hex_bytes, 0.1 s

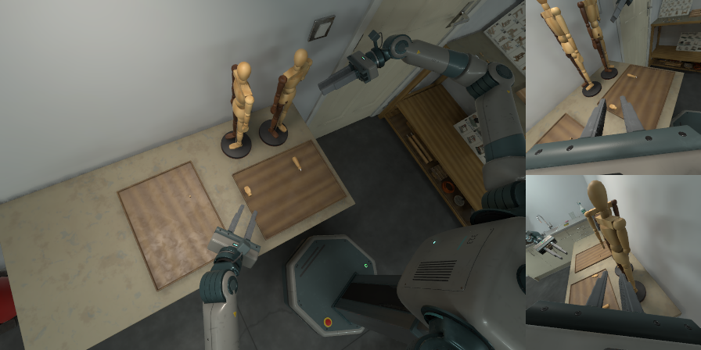R 316 714 604, -80 50 -33, -10 43 90, 27. L 66 798 174, 28 54 79, 92 8 -39, 33. Base. Camera 1028, 13 93 35, 99 -14 0

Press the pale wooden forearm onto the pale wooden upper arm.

7567CF8C07497398F0CA4800800800800800800BDA800800800
